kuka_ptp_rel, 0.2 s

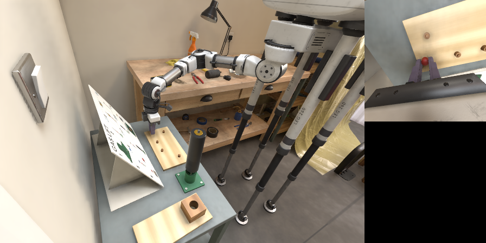R joints 60 84 -102 96 -98 79 -150, 749 -101 28, 0 0 -100, -14 99 0, 18. Torso joints 632. Camera 860 576 593, -30 -75 -59, -95 31 9

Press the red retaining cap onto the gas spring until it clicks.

PTP_REL {A1 0.35, A2 1.69, A3 2.43, A4 1.18, A5 1.83, A6 2.29, A7 0.26}
GRIP(0.0)
SET_torso({t1 0.8})
